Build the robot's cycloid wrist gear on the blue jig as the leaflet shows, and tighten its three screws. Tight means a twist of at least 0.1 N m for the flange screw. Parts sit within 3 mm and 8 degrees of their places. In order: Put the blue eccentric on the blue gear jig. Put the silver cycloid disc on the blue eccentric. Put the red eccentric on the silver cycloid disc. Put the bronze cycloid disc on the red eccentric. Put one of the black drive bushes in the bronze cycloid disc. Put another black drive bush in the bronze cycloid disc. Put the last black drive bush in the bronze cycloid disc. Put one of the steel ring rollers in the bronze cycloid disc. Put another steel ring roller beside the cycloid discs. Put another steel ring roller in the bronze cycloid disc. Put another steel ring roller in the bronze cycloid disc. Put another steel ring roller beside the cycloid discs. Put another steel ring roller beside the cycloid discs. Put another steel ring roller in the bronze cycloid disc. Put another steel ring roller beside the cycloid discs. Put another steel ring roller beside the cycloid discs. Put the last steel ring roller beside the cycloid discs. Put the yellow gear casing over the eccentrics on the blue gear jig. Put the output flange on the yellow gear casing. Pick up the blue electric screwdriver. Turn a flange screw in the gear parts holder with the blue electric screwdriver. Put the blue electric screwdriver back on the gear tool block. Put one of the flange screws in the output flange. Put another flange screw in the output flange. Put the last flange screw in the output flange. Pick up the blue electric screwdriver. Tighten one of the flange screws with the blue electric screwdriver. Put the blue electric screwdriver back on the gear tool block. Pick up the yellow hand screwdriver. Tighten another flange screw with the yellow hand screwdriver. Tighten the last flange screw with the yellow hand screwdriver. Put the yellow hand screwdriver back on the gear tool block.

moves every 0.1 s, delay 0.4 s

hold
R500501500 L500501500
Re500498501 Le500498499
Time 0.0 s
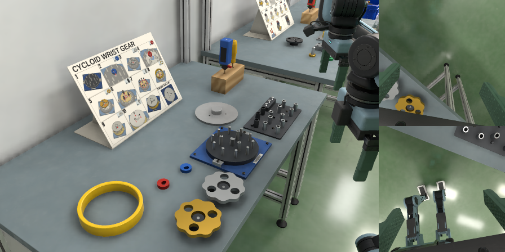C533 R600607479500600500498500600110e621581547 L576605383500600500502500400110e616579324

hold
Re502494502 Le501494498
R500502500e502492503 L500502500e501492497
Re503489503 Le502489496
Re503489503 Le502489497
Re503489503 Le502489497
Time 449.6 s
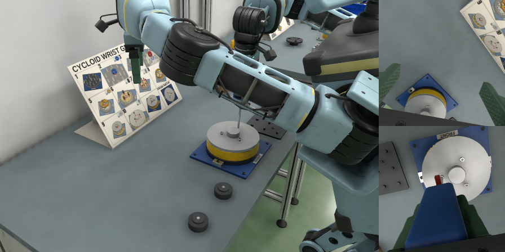C533 R537620485499600501446500416042e583566546 L461599472500600500492500600109e498559406

hold
hold
R500502501
hold
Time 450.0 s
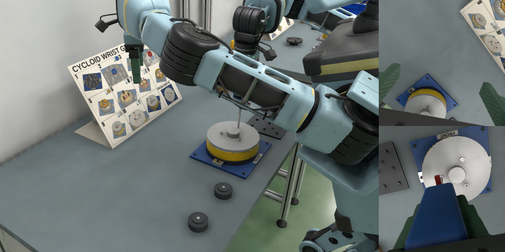C533 R537620485499600501446500416042e583566546 L461599472500600500492500600109e498559406

hold
R500502500
hold
R500503500
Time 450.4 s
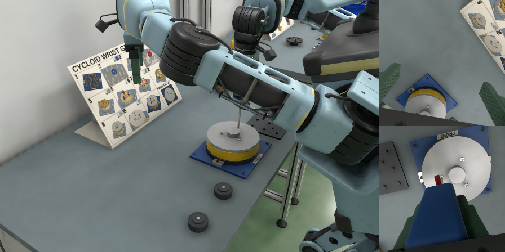C533 R537620485499600501446500416042e583566547 L461599472500600500492500600109e498559406

hold
R500503501
hold
hold
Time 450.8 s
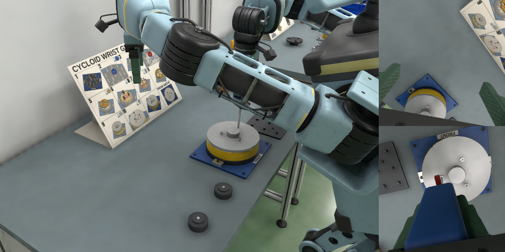C533 R537620485499600501446500416042e583566547 L461599472500600500492500600109e498559406

hold
hold
hold
R500502500
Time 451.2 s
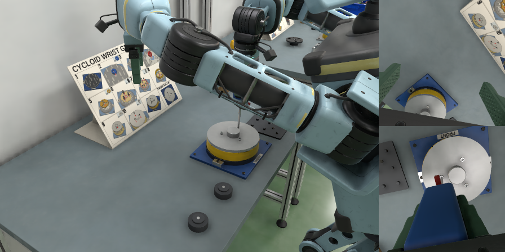C533 R537620485499600501447500415042e584566547 L461599472500600500492500600109e498559406

hold
hold
hold
R500503500
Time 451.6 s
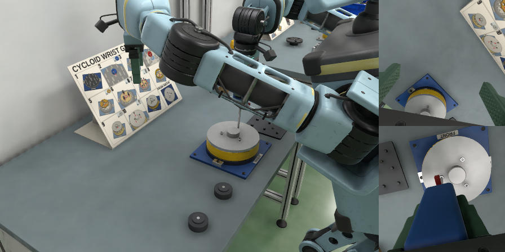C533 R537620485499600501447500415042e583566547 L461599472500600500492500600109e498559406

hold
hold
R500503501
hold
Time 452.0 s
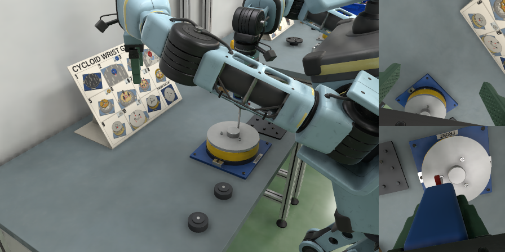C533 R537620485499600501447500415043e583567547 L461599472500600500492500600109e498559406

hold
hold
hold
hold
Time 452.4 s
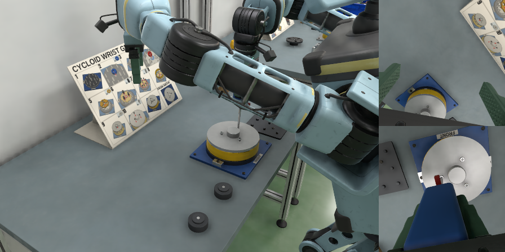C533 R537620485499600501447500415042e583567547 L461599472500600500492500600109e498559406

hold
hold
hold
R501503501
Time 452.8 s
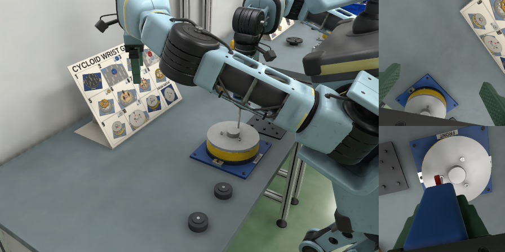C533 R537620485499600501447500415042e584567547 L461599472500600500492500600109e498559406

R500502500
hold
R500503500
R500503501
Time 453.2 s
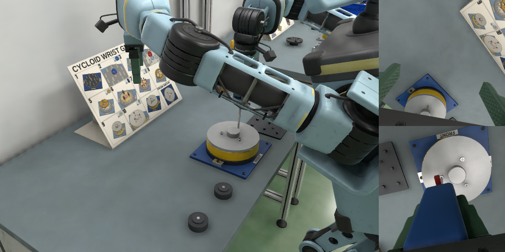C533 R537621485499600500446500416042e584567547 L461599472500600500492500600109e498559406

hold
R501502501
hold
R500503501
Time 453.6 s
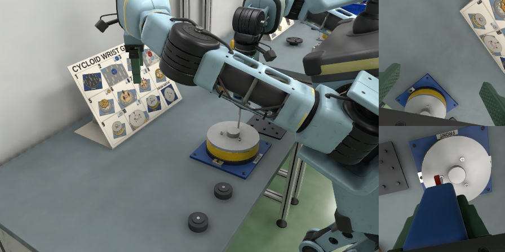C533 R537621485499600501446500416042e583567547 L461599472500600500492500600109e498559406

hold
hold
R500502500
hold
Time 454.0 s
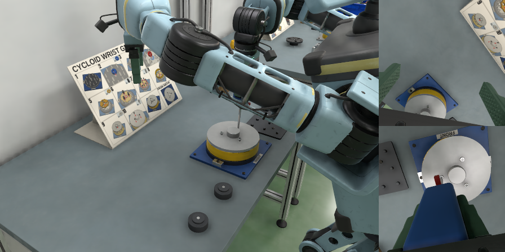C533 R537621485499600500446500416042e584567547 L461599472500600500492500600109e498559406

hold
hold
hold
hold
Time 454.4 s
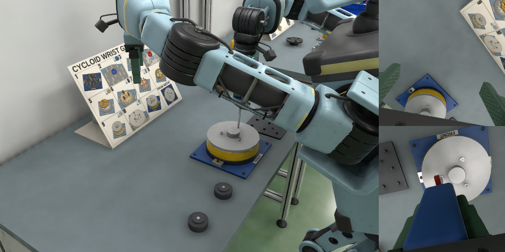C533 R537620485499600501446500416042e583567547 L461599472500600500492500600109e498559406

hold
hold
hold
R501502501
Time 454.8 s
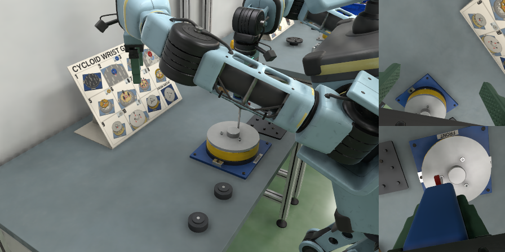C533 R537620485499600501447500415042e583567547 L461599472500600500492500600109e498559406

hold
hold
hold
R500502500
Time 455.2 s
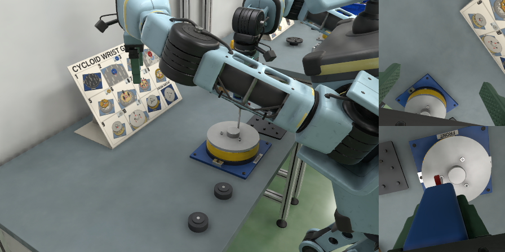C533 R537620485499600500447500415042e584567547 L461599472500600500492500600109e498559406

hold
hold
hold
hold
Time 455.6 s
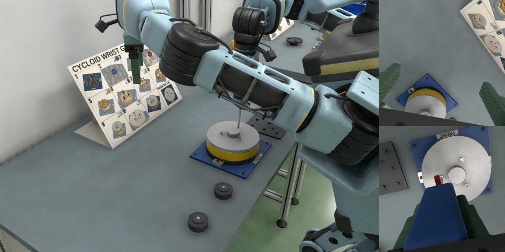C533 R537621485499600500447500415042e584567547 L461599472500600500492500600109e498559406

hold
hold
R500503501
hold
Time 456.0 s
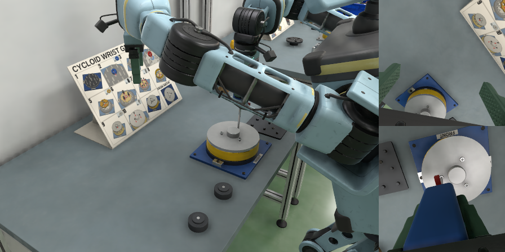C533 R537621485499600501447500415042e584567547 L461599472500600500492500600109e498559406

hold
hold
hold
R500504501
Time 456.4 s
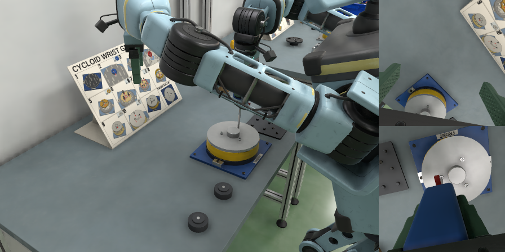C533 R537621485499600500447500415042e584567547 L461599472500600500492500600109e498559406

hold
R501502501
R500499500500501500500
hold
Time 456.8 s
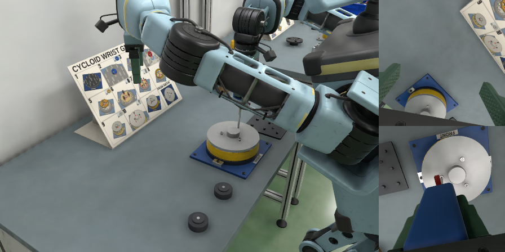C533 R537621485499600500447500416042e584567547 L461599472500600500492500600109e498559406

hold
hold
hold
R500498500
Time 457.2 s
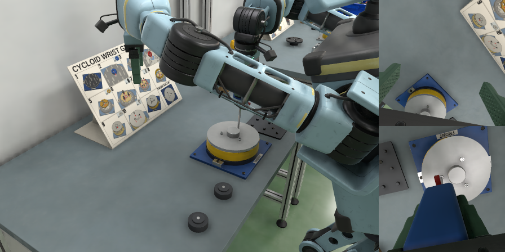C533 R537620485499600500446499416042e584567547 L461599472500600500492500600109e498559406

hold
hold
R500497500
hold
